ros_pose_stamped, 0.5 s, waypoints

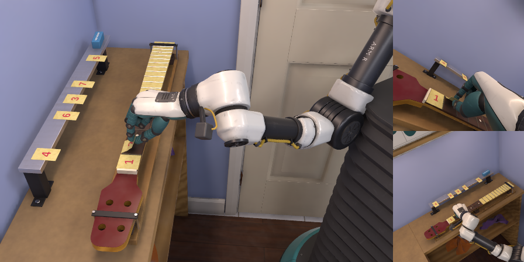R 615 -302 74, 38 -28 -88, 67 -57 47, 0, tips 15 40 124, 17 52 125, 7 44 68, -10 41 61, -22 40 55. Base. Camera 800 279 617, -37 -65 -66, -87 50 0
pose: {position: {x: 0.6149, y: -0.3019, z: 0.0743}, orientation: {x: 0.878, y: 0.411, z: 0.117, w: 0.215}}
gripper: {position: 0.0000}
thumb: {thumb_x: 0.0153, thumb_y: 0.0400, thumb_z: 0.1237}
index: {index_x: 0.0166, index_y: 0.0522, index_z: 0.1251}
middle: {middle_x: 0.0066, middle_y: 0.0439, middle_z: 0.0682}
ring: {ring_x: -0.0098, ring_y: 0.0409, ring_z: 0.0608}
little: {little_x: -0.0216, little_y: 0.0401, little_z: 0.0547}
base: {forward: 0.0000, left: 0.0000, turn_left: 0.000}

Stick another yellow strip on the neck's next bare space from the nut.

pose: {position: {x: 0.6134, y: -0.3012, z: 0.0610}, orientation: {x: 0.902, y: 0.424, z: 0.035, w: 0.071}}
thumb: {thumb_x: 0.0159, thumb_y: 0.0430, thumb_z: 0.1226}
index: {index_x: 0.0170, index_y: 0.0489, index_z: 0.1242}
middle: {middle_x: 0.0065, middle_y: 0.0439, middle_z: 0.0680}
ring: {ring_x: -0.0099, ring_y: 0.0406, ring_z: 0.0615}
little: {little_x: -0.0212, little_y: 0.0401, little_z: 0.0550}
base: {forward: 0.0001, left: -0.0001, turn_left: 0.000}
